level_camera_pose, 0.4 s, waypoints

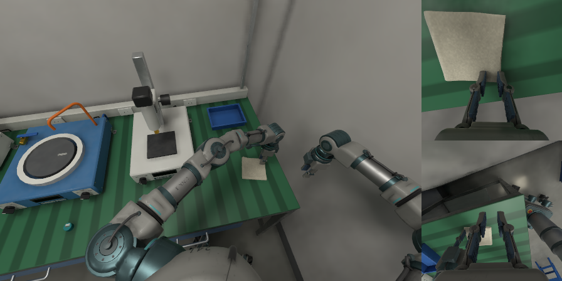R 403 699 338, 0 100 0, -7 0 -100, 22. L 262 812 460, -1 100 -2, 8 2 100, 22. Base. Camera 1636, 0 81 58, 100 0 0
R601675334500600500493500400022 L565703365499600498508502600022 B500500500

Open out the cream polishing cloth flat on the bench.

R600675334 L566706365500600499508501600022
